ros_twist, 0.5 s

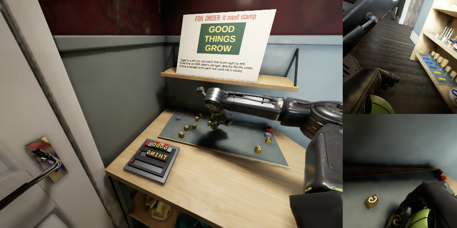R 492 -479 911, 21 1 -98, 2 -100 -1, 9, tips 15 28 124, 15 62 125, 7 44 64, -10 41 57, -21 40 52. L -62 380 401, -65 52 -56, 66 75 -7, 96, tips 15 12 123, 21 -106 124, 4 -106 125, -13 -107 122, -28 -104 102. Base. Head -26 31. Camera 101 -41 1298, 77 -38 -51, -44 -90 0

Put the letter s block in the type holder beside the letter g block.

right_twist: {linear: {x: -0.001, y: 0.208, z: 0.051}, angular: {x: -0.01, y: 0.00, z: 0.41}}
right_gripper: {position: 0.000}
right_thumb: {thumb_x: 0.002, thumb_y: -0.003, thumb_z: 0.002}
right_index: {index_x: -0.002, index_y: 0.002, index_z: 0.002}
right_middle: {middle_x: 0.000, middle_y: 0.004, middle_z: -0.002}
right_ring: {ring_x: -0.001, ring_y: 0.005, ring_z: -0.002}
right_little: {little_x: -0.001, little_y: 0.003, little_z: -0.001}
left_twist: {linear: {x: 0.000, y: 0.000, z: 0.000}, angular: {x: 0.00, y: 0.00, z: 0.00}}
left_gripper: {position: 0.096}
left_thumb: {thumb_x: 0.000, thumb_y: 0.000, thumb_z: 0.000}
left_index: {index_x: 0.000, index_y: 0.000, index_z: 0.000}
left_middle: {middle_x: 0.000, middle_y: 0.000, middle_z: 0.000}
left_ring: {ring_x: 0.000, ring_y: 0.000, ring_z: 0.000}
left_little: {little_x: 0.000, little_y: 0.000, little_z: 0.000}
cmd_vel: {linear: {x: 0.000, y: 0.000}, angular: {z: 0.000}}
head: {pan: 0.00, tilt: 0.00}
